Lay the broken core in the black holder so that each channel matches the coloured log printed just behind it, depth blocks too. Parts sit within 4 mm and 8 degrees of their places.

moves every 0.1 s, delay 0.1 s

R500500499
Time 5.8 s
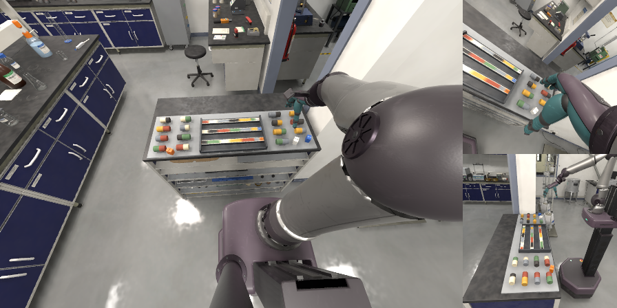C560 R561615365500600500495500600096t515488623i521606624m504606625r487607622l472604602e538525263

hold
Ri501500500r500489501l500498501
Ri502500500m501500500r500458494l502476507
R501499499i502500500m502500500r502437467l506446496
Rm502500500r503451448l507440468
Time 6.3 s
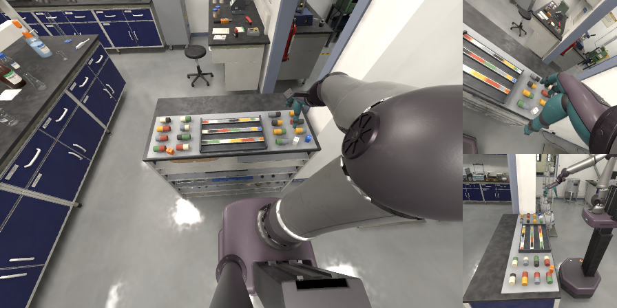C560 R561615365500600500495500600096t515488623i523605624m505606625r487575619l473588608e538525263

Rr502479458l505463455
Rl501490466
hold
Rr500500498l500502495
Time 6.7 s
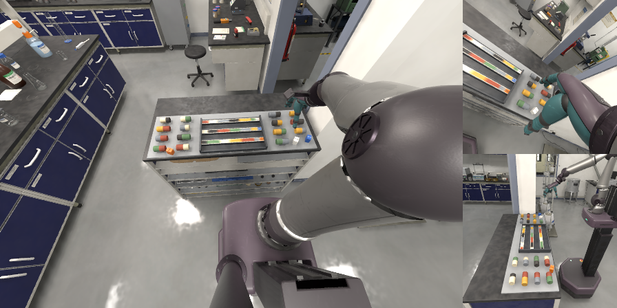C560 R561615365500600500495500600096t515488623i523606624m506606625r490539571l478538564e538525263

Rr500500498l500501497 B503503501
Rr500500498l501500498 B512511502
Rr500500498 B523522504
B533531507
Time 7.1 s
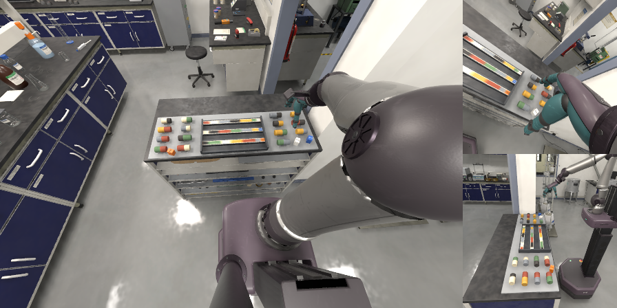C559 R561615365500600500495500600096t515488623i523606624m506606625r490539568l479539560e537525264

B539537508
Rr500501499 B542540508
B540538508
B535533507
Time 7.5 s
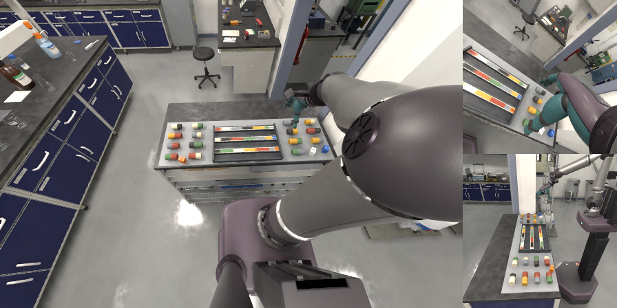C560 R561615365500600500495500600096t515488623i523606624m506606625r490540567l479539560e540525261

B527525506
B516515503
hold
hold
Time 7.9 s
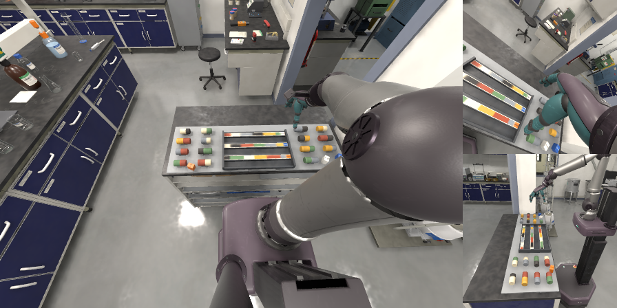C560 R562615364500600500495500600096t515488623i523606624m506606625r490540567l479539560e539525262

hold
hold
R498501502
hold
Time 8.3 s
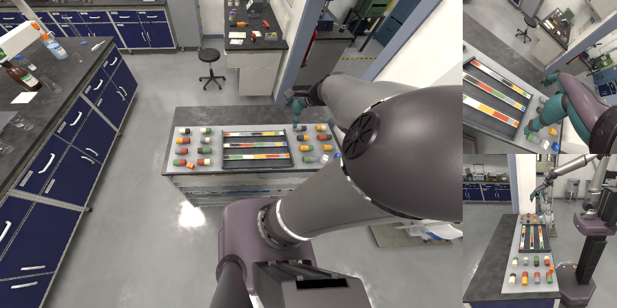C560 R561615365500600500495500600096t515488623i523606624m506606625r490540567l479539560e537525263

hold
hold
R498500499t500509501i500488501m500491500
R493500499t500512501i500485501m500488500
R481499500t500514501i500487500m500488500
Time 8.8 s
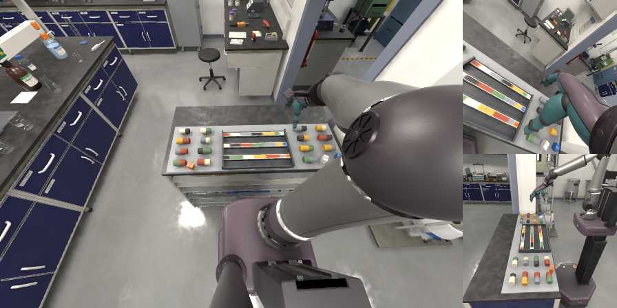C560 R561615365500600500495500600096t515490624i523602625m506604625r490540567l479539560e538525263

R468499500t500512500i501489500m500488500
R453500500t500512500i501488500m500488500
R443500500t500511500i500495500m500488500
R437503500t500504500i500495500m500495500
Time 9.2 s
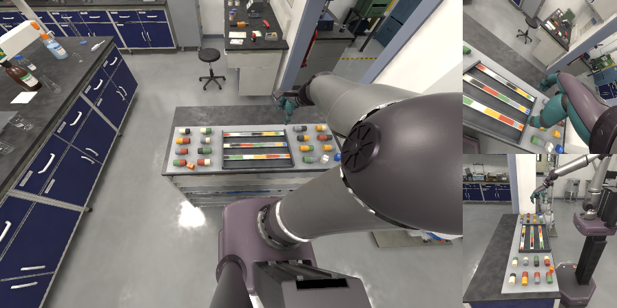C560 R551615365500600500495500600063t515507624i524583625m506587625r490540567l479539560e536525261

R435506501t500503500m500496500
R435511501i500498500r500500499
R435517501t500511499i499495499m500494499r500500497l500501498
R437523501t500503500i500498500m500498500r500500499l500501500
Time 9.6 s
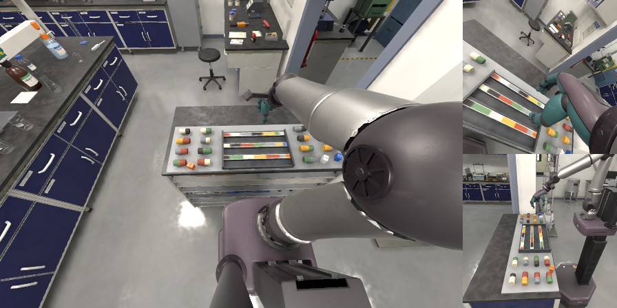C560 R529617365501600500495500600051t515513624i524579625m506580625r490540566l479539560e536525260

R439528500t500499500i500501500m500501500r500500501
R442532501r500500501l500500501
R445536501
R447539501
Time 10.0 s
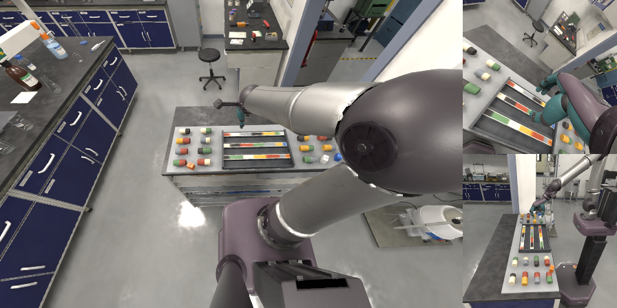C560 R507627366501600499495501600048t515516624i524578625m506579625r490540566l479540560e538525270

R448541500
R449543500e474515550
R450544500e469518549
R451544500501501501500
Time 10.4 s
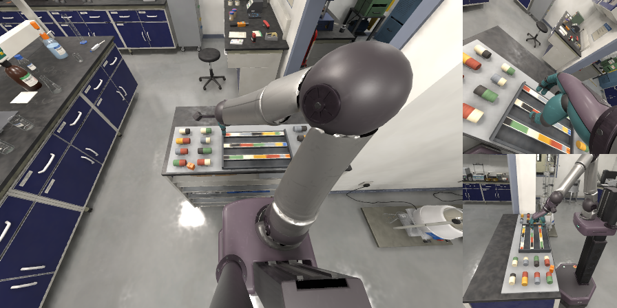C560 R488641366501600499495501600049t515515624i524579625m506579625r490540566l479539560e532529287

R451544500
R454545500
R459546500
R471544499
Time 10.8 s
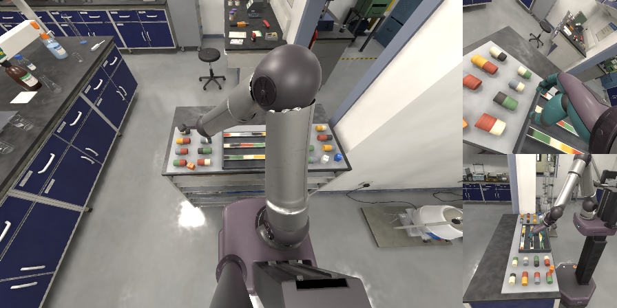C560 R471657366500600500496500600049t515515624i524579625m506579625r490540566l479539560e519537303

R483540499
R493533499
R498526499
R501519499
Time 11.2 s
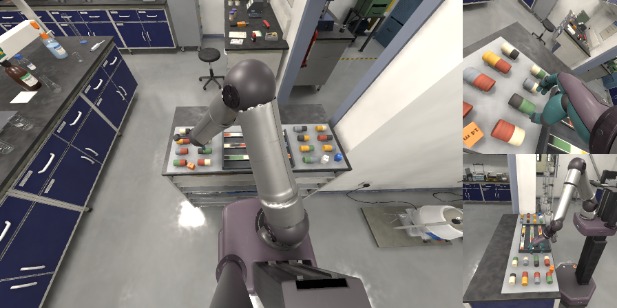C560 R463672366500600500496500600049t515515624i524579625m506579625r490540566l479539560e508547311

R501513499
R501507499
R501503499
hold
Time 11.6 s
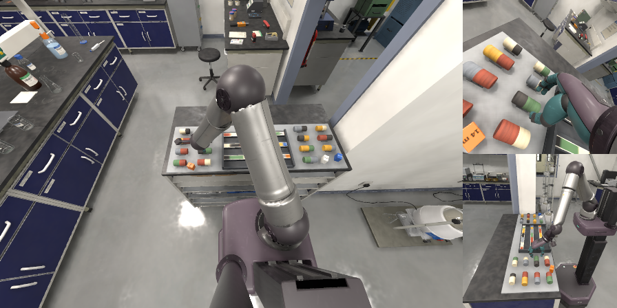C560 R462678366500600500496500600049t515515624i524579625m506579625r490540566l479539560e505550314

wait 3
R502499499
R502498498
hold
hold
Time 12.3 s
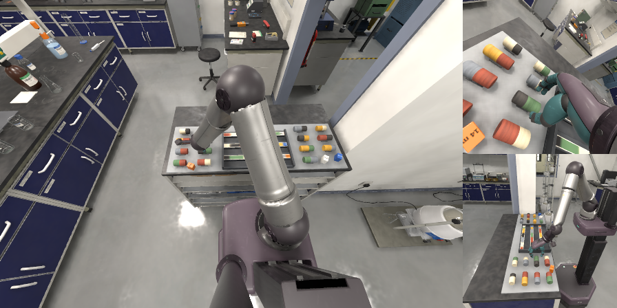C560 R463678366500600500496500600049t515515624i524579625m506579625r490540566l479539560e505550314

hold
R499502500t500501500
R497505501500500499500t500506500i500497500m500497500l500500499
R495512501t500502500i500498500l500499500e494512510
R495518501t500507499i500497500m500497499r500500499l500500499
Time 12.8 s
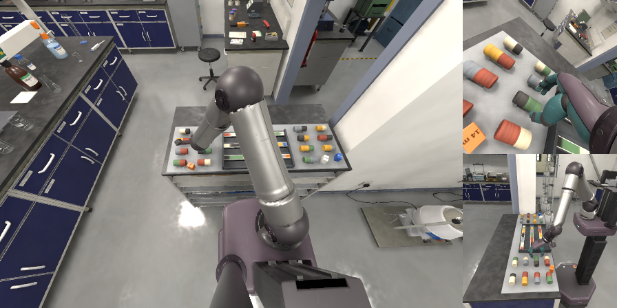C560 R462679366500600500496500600044t515518624i524577625m506578625r490540566l478539559e504551314

R497523500500499500500t500499500i500499500m500499500r500500501l501500500
R499523500r500500501
R501518499
R501512498
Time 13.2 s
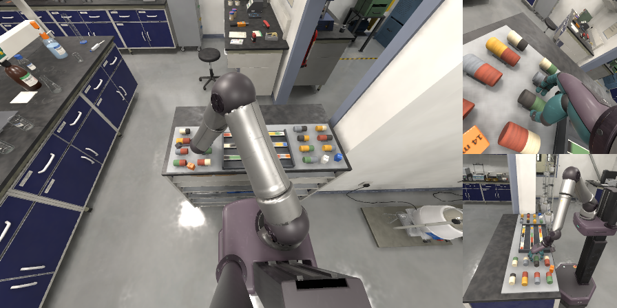C560 R461687367501600500495500600043t515518624i524576625m506576625r490540566l479539559e501556319

R501505499
hold
hold
hold
Rt500512500i500488500m500488500
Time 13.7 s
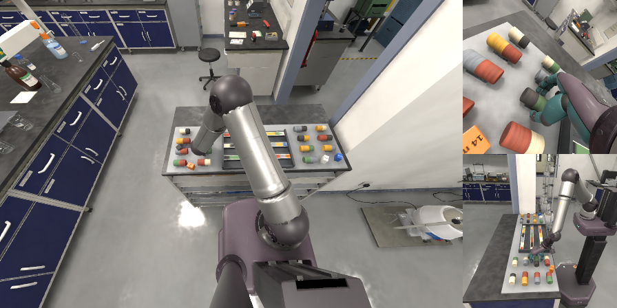C560 R461689367501600500495500600043t515518624i524576625m506576625r490540566l479539559e500559320

hold
Rt500502500i500498500m500498500
Rt501509498i499498499m500499498r500500498l500500499
Rt502521493i499493497m500493496r500500497l500500498
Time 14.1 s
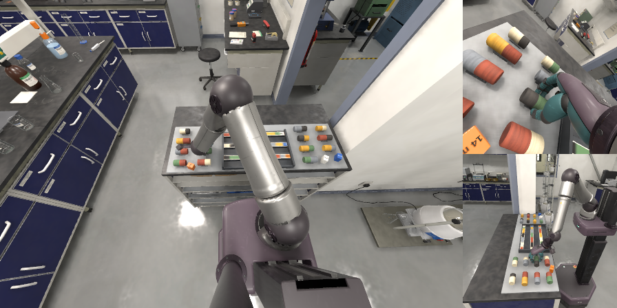C560 R461689367501600500495500600033t515522625i524570626m506570626r490540566l479539559e500559320

Rt503531490i498486496m500487495r500500497l500500497
R501498499t503528490r500500497
R501496499t503529490i498483495m499484494r500500497l501501498
R501489499r500500497l501501498
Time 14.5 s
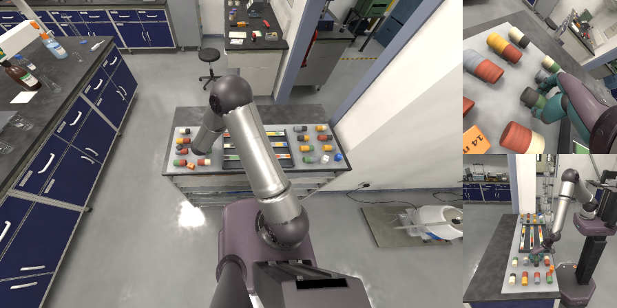C560 R461689367501600500495500600029t515526624i523570625m507570625r490540562l479539556e500559320

R502479498500500501500r500500497l501501498
R507466496m500485495r500500497l500500498
R514458492
R526465486r500501498l500500498
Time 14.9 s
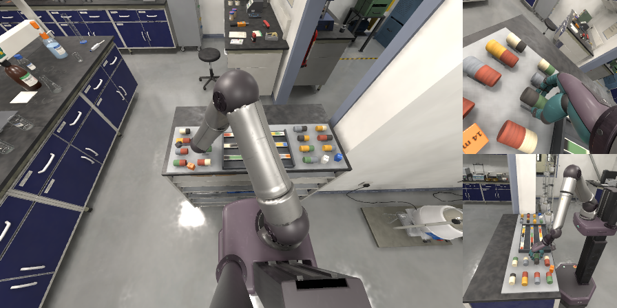C560 R462682366500600500495500600029t515525624i523570625m507569625r490540559l479540553e503554317

R538480480
R549493474500501500500
R555498471i498484496r499501499l500501499
R558499468
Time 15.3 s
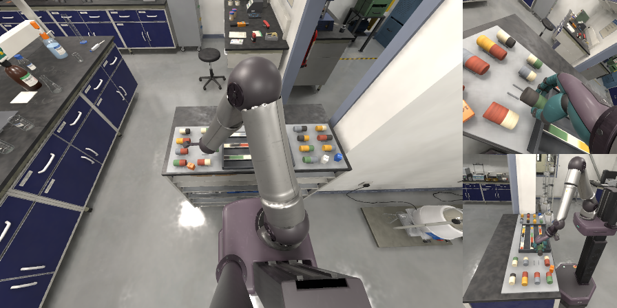C560 R475675359500600500496500600029t515525624i524570625m507569625r490541558l479540552e511545310

R558500468
R551502472t502530489r500501499
R542504477
R528504484
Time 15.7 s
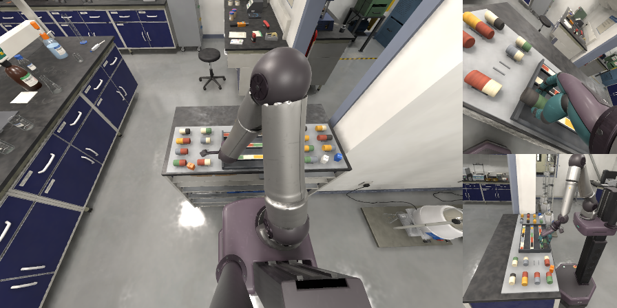C560 R494675349500600500496499600029t515525624i523569625m507569625r490542556l478541551e520540308

R517503490
R508501495
hold
hold
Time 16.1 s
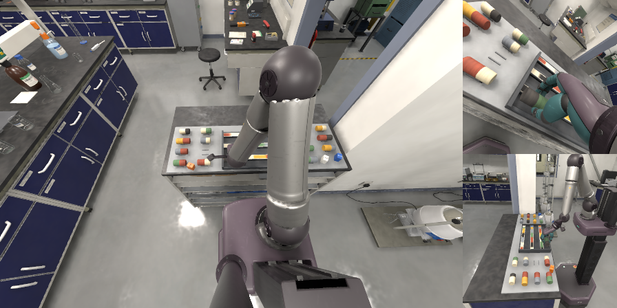C560 R499677346500600500496500600029t515525624i523569625m507570625r490542556l478541551e525540310

hold
R502500499500501500500
R502502500
R503505499500501500500e502506508
R502506499e505507511
R501506499e506508512
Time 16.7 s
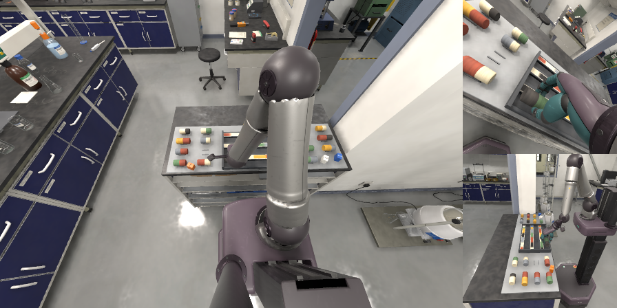C560 R500677346500600500497500600029t515525624i523569625m507570625r490542556l478541551e525541311

R500505499e506509511
R500505499e505508511
R500506499e503508510
R500506499
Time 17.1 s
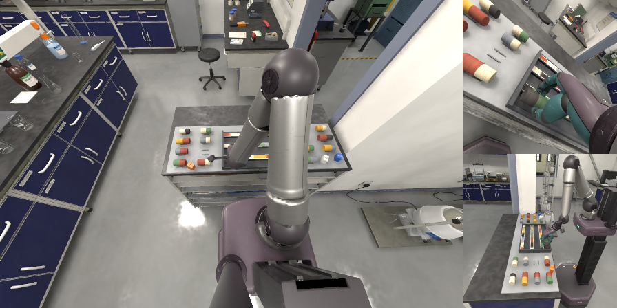C560 R500680346500600500497500600029t515525624i523569625m507570625r490542556l478541551e527544315

R500506499
R500506499
R500506499t504529489r500501499e502509510
R501506499e506510511
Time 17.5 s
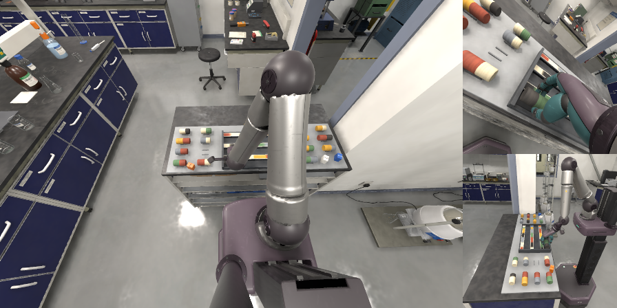C560 R499682346500600500497500600029t515525624i523569625m507570625r490542556l478541551e527546318

R501506499e507510512
R500505499e507509510
R500504499
hold
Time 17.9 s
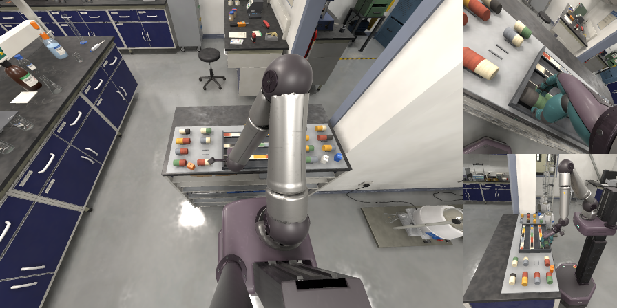C560 R499685346500600500497500600029t515525624i523570625m507569625r490543556l478541551e529549322

R501501499
hold
R501501499
hold
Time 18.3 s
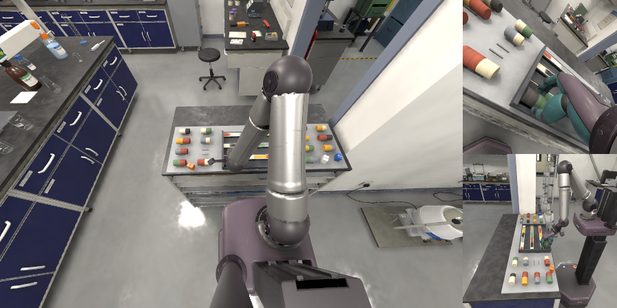C560 R499686346500600500497500600029t515525624i523570625m507569625r490543556l478541551e530551323

R501501499
hold
R501501499
hold
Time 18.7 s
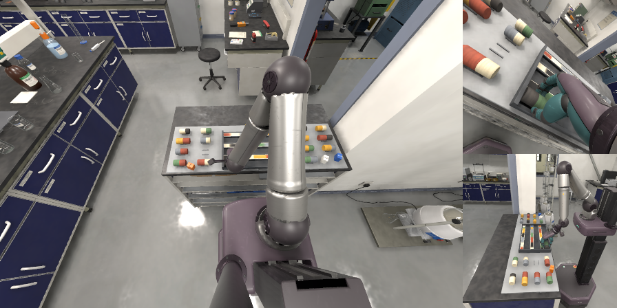C560 R499686346500600500497500600029t515525624i523570625m507569625r490543556l478541551e529551324

R501501499
R501499499
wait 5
Rt501520495i499490498m499490497
R501499499500501500500t500505499i500498499m500497499
Rt500499500i500502500m500501500
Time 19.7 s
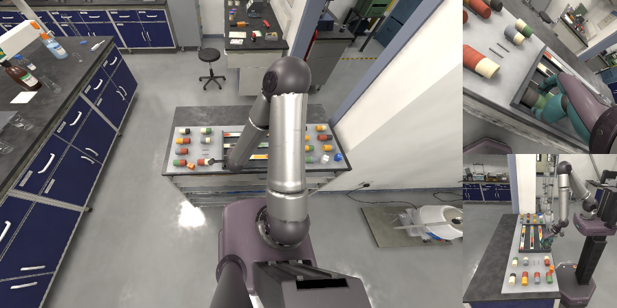C560 R499687346500600500497500600029t515525624i523570625m507569625r490543556l478541551e530551324

R501498499500500500500t500497500i500504500m500504500
R501493499t500494500i500506500m500507500r500500501l500500501
R501485500t500490500i500508500m500509500r500499504l500500503
R497474505t500493500i500505500m500505500l500499503
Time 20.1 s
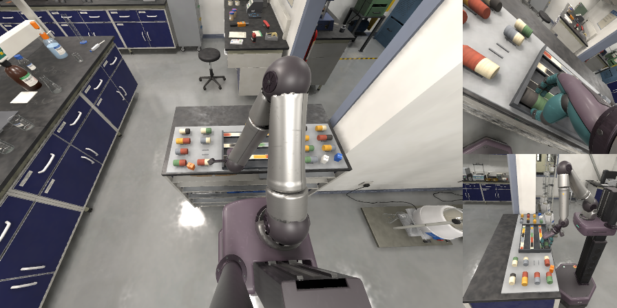C560 R499686346500600500497500600038t515521624i524574625m507574625r490543556l478541551e530551323

R493467512t500497500r500498506l501498505
R484473524r500500504l500499503
R477484536r500500503l500500503
R470494547r500500502l500500502
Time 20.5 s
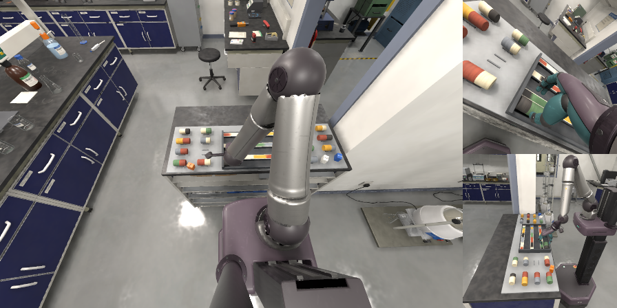C560 R496677350500600500497500600049t515514624i524579625m507579625r490541562l478540556e530543314

R467498553r500500502
R466499555r500500502
R465499555l501500501
R465498555r500499501
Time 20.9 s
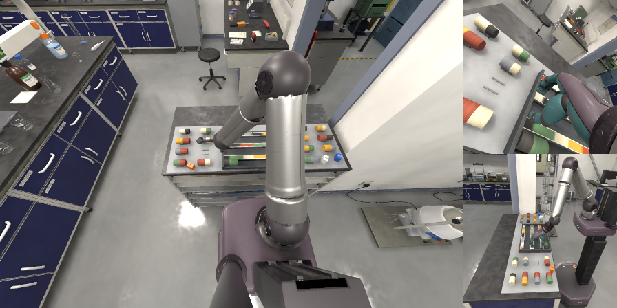C560 R485676368500600499497501600049t515514624i524579625m507579625r490541565l478540558e524546317

R465498555
R466499555
R467500554
R470503547
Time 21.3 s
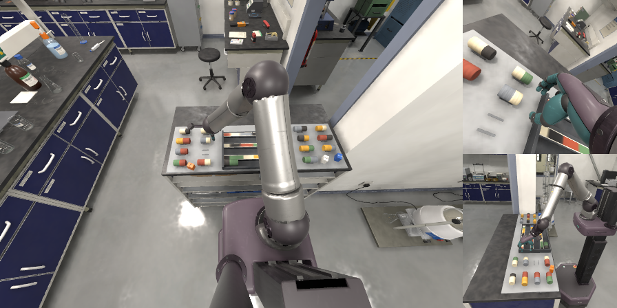C560 R472675387500600499497501600049t515514624i524579625m507579625r490540566l479540559e518554324

R476505539
R484506525
R492505515
hold
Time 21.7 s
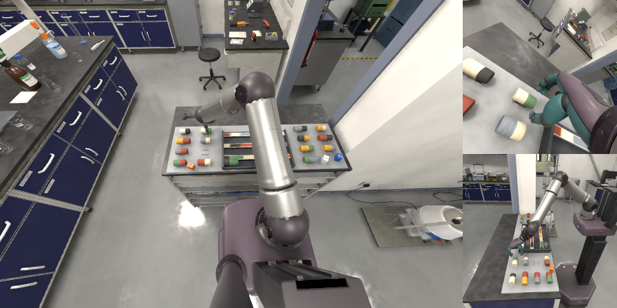C560 R463677402500600499497501600049t515514624i524579625m507579625r490540566l479540559e515565331

hold
hold
hold
R498502499t500503500i500499500m500498500
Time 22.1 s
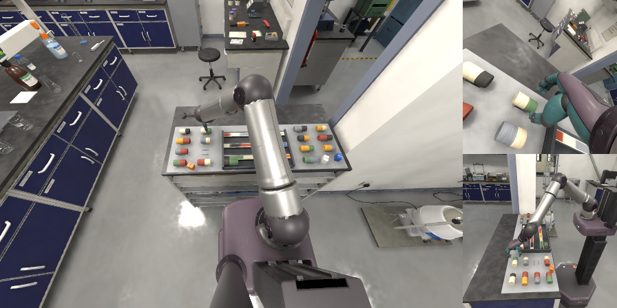C560 R462678404500600500497500600049t515514624i524579625m507579625r490540566l479540559e515566332

R495505499t500510499i500495500m499495499r500500499l500500499
R493511499501499500500t500504500i500498500m500498500r499500500l500499500
R493517499t501510499i500494499m500495499r500500498l500500499
R496521499t500496500i500501500m500501500r500500501l500500501
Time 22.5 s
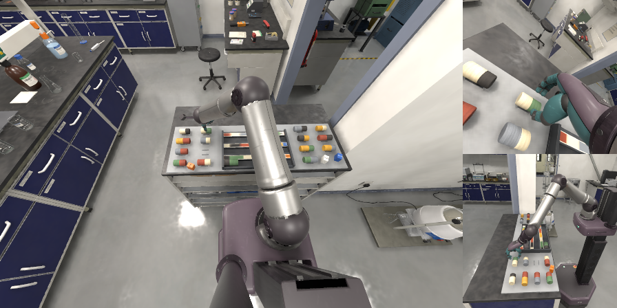C560 R460681404500600500497500600040t515521624i524576625m506576625r490540565l479539559e513568333

R499522499
R500517499
R501511499
hold
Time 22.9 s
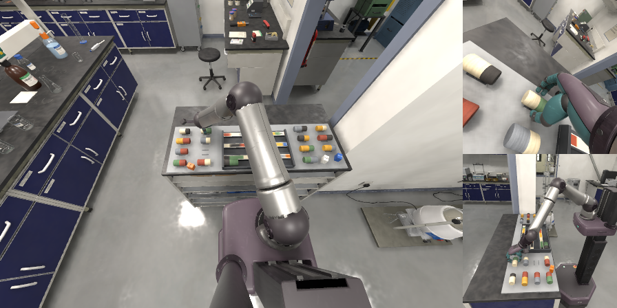C560 R459688404500600500496500600044t515518624i524576625m506576625r490540566l479539560e509573334

R501501499
hold
hold
Rt500512501i500488500m500489501
hold
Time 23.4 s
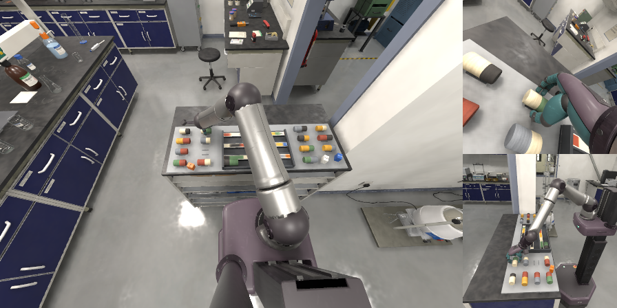C560 R459689404500600501496499600044t515517624i524576625m506576625r490540566l479539560e509573335

Rt500511500i500492500m500490500
Rt501507498i499498499m500498498r500500499l500500499
Rt502519494i499492497m500494496r500500497l500500497
Rt503529489i498487495m499488494l501500497
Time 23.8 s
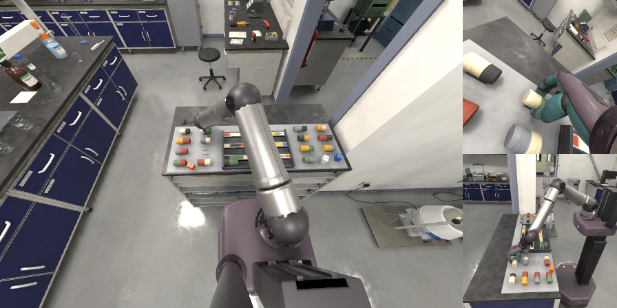C560 R459689404500600501496499600031t515523625i524569626m506569626r490540566l479539559e509573335

R501498499t503529490i498486496r500500497
R501495499t503530489i498482495m499484494r500500497l501501498
R501489499l501500498
R502480499499499500500r500500497l500500498e512491499
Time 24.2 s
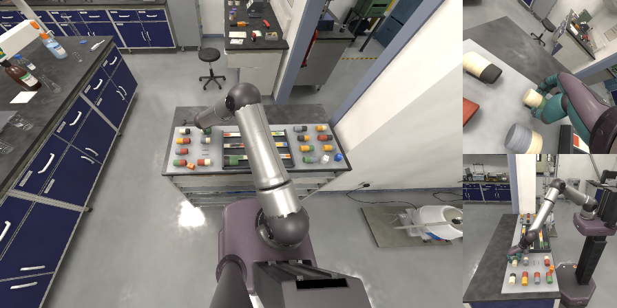C560 R459689404500600501496499600029t515525624i523570625m506570625r490540562l479540556e509573334

R505465496499495500500i498483495l500500498e521479495
R509455492499489500500r500501497l500500498e530470491
R515460485500478500500e536467489
R521475479500469500500t502530489r500501498l500501498e543473492
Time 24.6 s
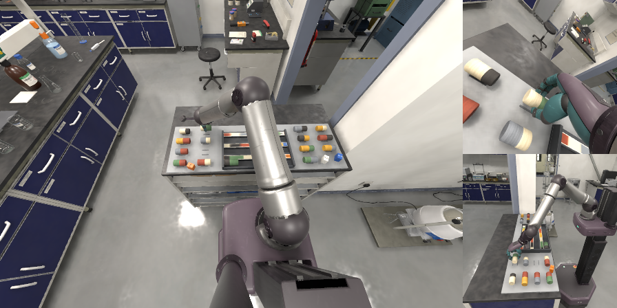C560 R460679403500600500491500600029t515525624i524569625m506569625r490540559l479540553e515567332

R525489476500464500500e549483497
R526496475499462501500
R526499474499462501500r499501499l500501499
R525500475500462501500
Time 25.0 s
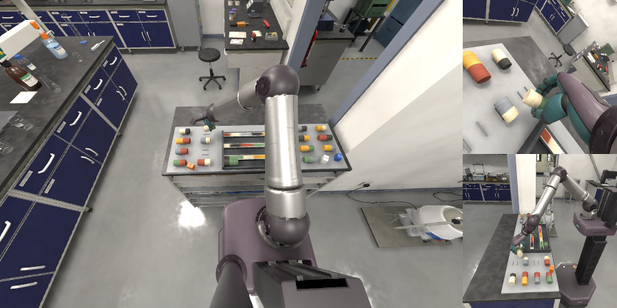C560 R468673396501600500453501588029t515525624i524569625m506569625r490541557l478541552e531559331

R525500475500463501500e603552514
R525499475500461501500r500502499e607574510
R527497474500459501500e597584502
R529496472500456502500
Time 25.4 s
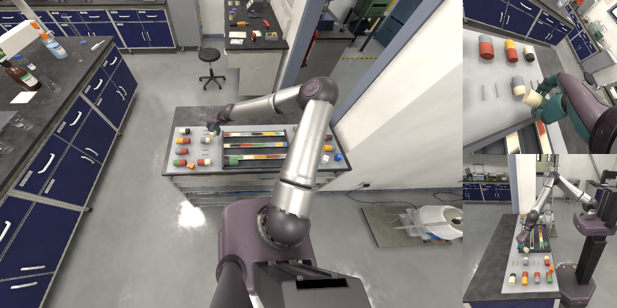C560 R476674387502600500419501559029t515525624i524569625m506569625r490542556l478542551e563573335

R531496470499454502500
R531497469499452502500
R531499469499452501500e524552493
R530499469499452501500e513540496
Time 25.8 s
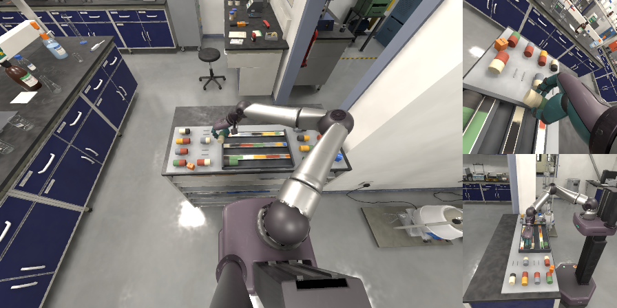C560 R486673377501600501400501508029t515525624i524569625m506569625r490543556l478542551e586598333

R530500468499452500500e505528499
R531500468499452500500e499519502
R531500468499451500500e497513503
R531500469498451500500e495506504
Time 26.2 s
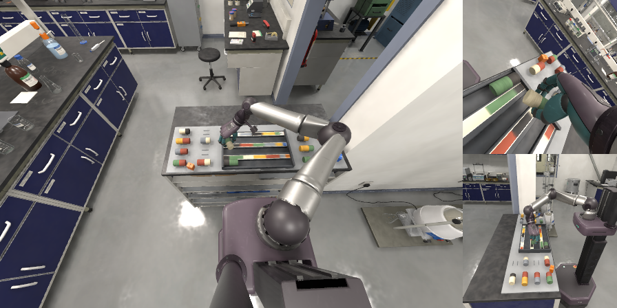C560 R497673367500600501412501453029t515525624i524569625m506569625r490543556l478542551e590609331

R531499469498452499500e495503504
R530500468499452499500
R530500468499453499500
R527503471499457499500
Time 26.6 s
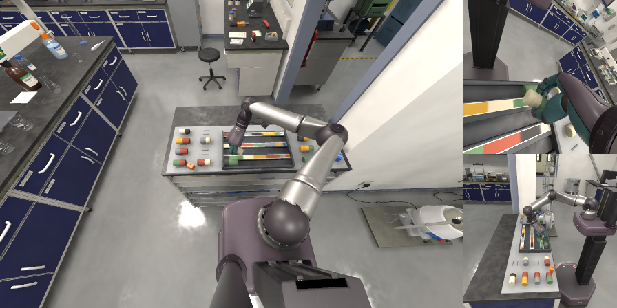C560 R508673357499600501453501412029t515525624i524569625m506569625r490543556l478542551e589610332

R524507476499463499500
R517508482499473499500
R511508489499483499500
R505505494
